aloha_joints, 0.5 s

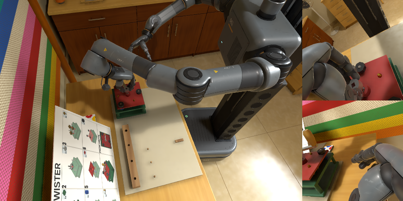R joints 21 72 -41 105 -64 23 -167, 526 -115 115, -9 80 -60, 100 9 -3, 96, tips 17 -13 122, 29 106 123, 6 107 125, -18 107 121. L joints 89 38 -81 61 132 -100 -111, 583 103 151, 0 0 -100, 89 46 0, 14, tips 17 -30 123, 25 -60 125, 6 -60 124, -14 -43 57. Torso joints 622. Base. Camera 508 615 827, -4 -55 -84, -100 4 2
[1.546, 0.661, -1.420, 1.057, 2.305, -1.741, -1.944, 0.15, 0.017, -0.030, 0.123, 0.025, -0.060, 0.125, 0.006, -0.060, 0.124, -0.014, -0.043, 0.057, 0.367, 1.251, -0.723, 1.829, -1.125, 0.408, -2.922, 1.00, 0.017, -0.013, 0.122, 0.029, 0.106, 0.123, 0.006, 0.107, 0.125, -0.018, 0.107, 0.121, 0.622, 0.000, 0.000, 0.000]

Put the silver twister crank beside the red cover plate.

[1.539, 0.669, -1.420, 1.079, 2.303, -1.728, -1.937, 0.00, 0.021, -0.056, 0.114, 0.024, -0.045, 0.119, 0.006, -0.049, 0.119, -0.013, -0.043, 0.056, 0.367, 1.251, -0.724, 1.829, -1.125, 0.408, -2.922, 1.00, 0.017, -0.013, 0.122, 0.029, 0.106, 0.124, 0.006, 0.107, 0.125, -0.018, 0.107, 0.121, 0.622, 0.000, 0.000, 0.000]
